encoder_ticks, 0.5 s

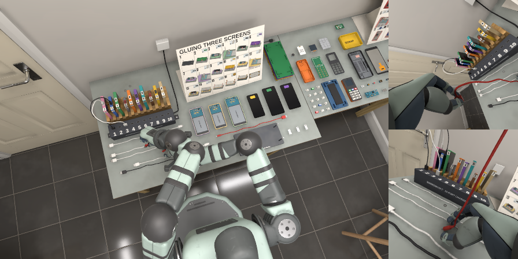R joints 98 1 59 99 36 40 9, 492 116 28, 6 47 -88, 100 -3 5, 24, tips 13 21 104, 20 56 105, 5 59 105, -9 34 55. L joints 157 -9 37 96 71 -35 1, 482 156 312, -19 36 -91, -88 -47 0, 0, tips 12 -31 104, 15 -45 105, 6 -38 52, -8 -36 47. Torso joints 694. Base. Camera 243 69 1253, 25 -9 -96, -28 -96 2
3166,2063,2719,3172,2460,2503,2155,24,13,21,104,20,56,105,5,59,105,-9,34,55,3830,1951,2474,3137,2856,1653,2057,0,12,-31,104,15,-45,105,6,-38,52,-8,-36,47,694,0,0,2048

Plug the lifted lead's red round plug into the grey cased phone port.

3167,2063,2719,3172,2461,2503,2155,18,13,25,104,20,54,105,5,53,105,-8,34,55,3830,1951,2474,3137,2856,1653,2057,0,16,-56,93,18,-23,93,6,-38,52,-8,-36,47,694,0,0,2048
